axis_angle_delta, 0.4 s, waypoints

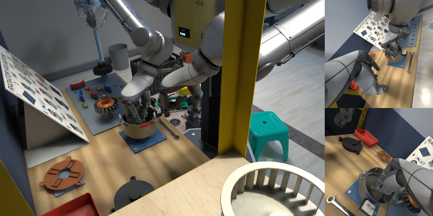R 556 149 63, 1 0 -100, 100 -9 1, 0, tips 17 44 134, 19 55 136, 7 48 72, -11 45 64. L 550 321 166, 0 0 -100, -58 82 0, 31, tips 13 -18 134, 16 -83 135, 7 -47 80, -11 -44 71. Base. Camera 930 704 553, -53 -63 -56, -72 69 -8

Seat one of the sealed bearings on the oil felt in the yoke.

right position: 0.0 0.0 -0.9; rotation: 0.68 -0.70 -0.21 0.1; thumb: 0.4 3.2 -1.5; index: 0.5 -3.1 -1.7; middle: 0.0 0.0 -0.2; ring: 0.0 0.1 -0.3
left position: 0.0 0.0 0.0; gripper: 3.1; thumb: 0.0 0.0 0.0; index: 0.0 0.0 0.0; middle: -0.1 0.1 0.0; ring: 0.0 0.1 -0.1
